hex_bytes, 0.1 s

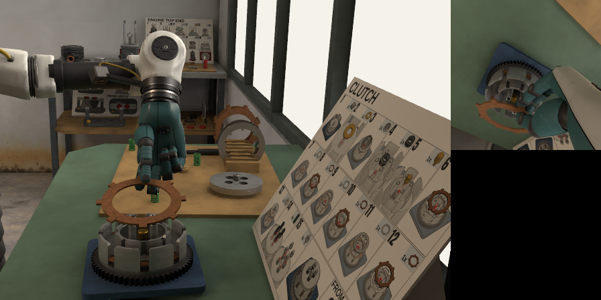R -106 258 723, 5 31 -95, 0 95 31, 0, tips 15 40 124, 23 52 126, 6 53 125, -10 44 56, -22 42 50. Base. Camera 1175, 1 28 96, 100 -4 0

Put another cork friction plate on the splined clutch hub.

8048368137AE7FD80BFFF800800800800800800800800800800800800800800800800800800
